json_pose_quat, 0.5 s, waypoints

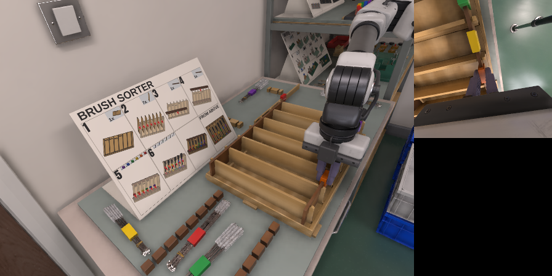R 540 223 891, 0 -1 -100, -100 0 0, 12. Base. Camera 455 673 1308, 58 -57 -58, -75 -65 -10
{"arm": {"position": [0.540, 0.223, 0.891], "rotation": [0.003, 0.706, -0.708, 0.002], "gripper": 0.012}, "base": [0.000, 0.000, 0.000]}

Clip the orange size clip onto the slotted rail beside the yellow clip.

{"arm": {"position": [0.540, 0.223, 0.889], "rotation": [0.005, 0.706, -0.708, 0.004], "gripper": 0.026}}
